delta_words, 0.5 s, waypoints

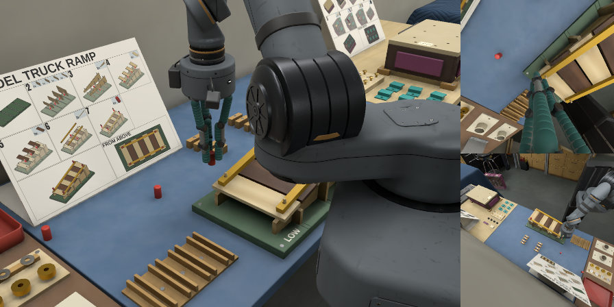R -38 466 809, 1 100 3, 64 -3 77, 14. Base. Camera 572, 0 50 87, 100 0 0

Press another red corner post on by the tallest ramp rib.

R right 174 up 43 away 78 tipaway 4 tipright 4 close 14 B500500500
